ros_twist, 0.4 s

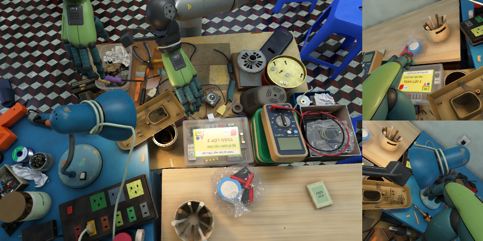R 543 -157 237, 0 0 -100, 100 8 0, 96, tips 15 -12 123, 21 106 124, 4 106 125, -13 107 122, -28 104 102. L 582 21 118, 15 -14 -98, -79 -61 -3, 96, tips 15 36 106, 21 -130 107, 4 -130 108, -13 -131 104, -31 -125 84. Camera 861 107 701, -32 -9 -94, -10 99 -6

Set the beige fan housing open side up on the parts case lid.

right_twist: {linear: {x: 0.000, y: 0.000, z: 0.000}, angular: {x: 0.00, y: 0.00, z: 0.00}}
right_gripper: {position: 0.096}
right_thumb: {thumb_x: 0.000, thumb_y: 0.000, thumb_z: 0.000}
right_index: {index_x: 0.000, index_y: 0.000, index_z: 0.000}
right_middle: {middle_x: 0.000, middle_y: 0.000, middle_z: 0.000}
right_ring: {ring_x: 0.000, ring_y: 0.000, ring_z: 0.000}
right_little: {little_x: 0.000, little_y: 0.000, little_z: 0.000}
left_twist: {linear: {x: 0.021, y: -0.062, z: -0.066}, angular: {x: 0.00, y: -0.01, z: 0.03}}
left_gripper: {position: 0.096}
left_thumb: {thumb_x: 0.000, thumb_y: 0.000, thumb_z: 0.000}
left_index: {index_x: 0.000, index_y: 0.000, index_z: 0.000}
left_middle: {middle_x: 0.000, middle_y: 0.000, middle_z: 0.000}
left_ring: {ring_x: 0.000, ring_y: 0.000, ring_z: 0.000}
left_little: {little_x: 0.000, little_y: 0.000, little_z: 0.000}
